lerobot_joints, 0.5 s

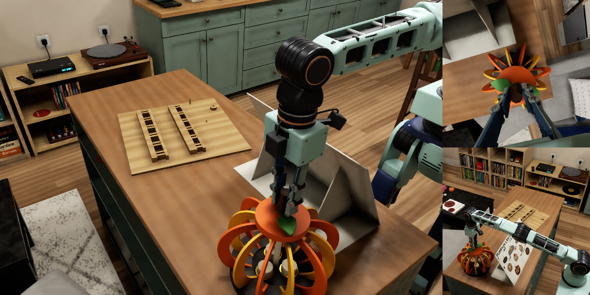R joints -10 67 -33 33 31 84 173, 722 18 239, 0 1 -100, 0 100 1, 27. Torso joints 457. Base. Camera 1098 366 716, -44 -68 -58, -84 54 0
{"j1.pos": -10.0, "j2.pos": 67.3, "j3.pos": -32.6, "j4.pos": 32.9, "j5.pos": 30.7, "j6.pos": 84.4, "j7.pos": 173.0, "grip.pos": 20, "t1.pos": 457.3, "forward.pos": 0.0, "left.pos": 0.0, "turn_left.pos": 0.0}

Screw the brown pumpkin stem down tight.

{"j1.pos": -10.0, "j2.pos": 67.1, "j3.pos": -32.0, "j4.pos": 33.6, "j5.pos": 30.1, "j6.pos": 84.0, "j7.pos": 168.7, "grip.pos": 28, "t1.pos": 457.3, "forward.pos": 0.0, "left.pos": -0.2, "turn_left.pos": 0.0}
